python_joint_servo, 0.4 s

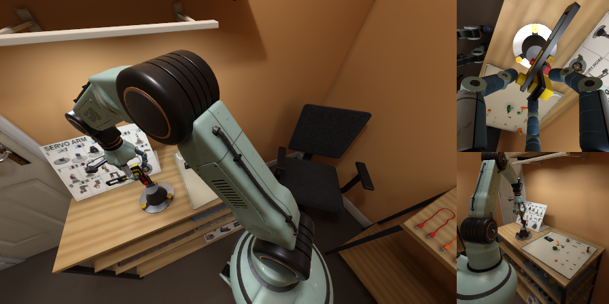R joints -16 27 86 -3 61 41, 525 138 1060, 2 -2 -100, 92 -40 2, 52, tips 0 -34 147, 30 17 146, -29 17 147. Torso joints 302. Base. Head -48 48. Camera 23 151 1553, 45 -50 -74, -74 -67 0
arm.servo_j([-0.271, 0.473, 1.502, -0.060, 1.057, 0.709])
arm.gripper.move(0.052)
arm.move_thumb(0.000, -0.034, 0.147)
arm.move_index(0.030, 0.017, 0.146)
arm.move_middle(-0.029, 0.017, 0.147)
torso.move(0.302)
base.move(0.000, 0.000, 0.000)
head.move(-0.839, 0.839)

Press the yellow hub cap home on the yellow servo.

arm.servo_j([-0.255, 0.490, 1.472, -0.040, 1.077, 0.691])
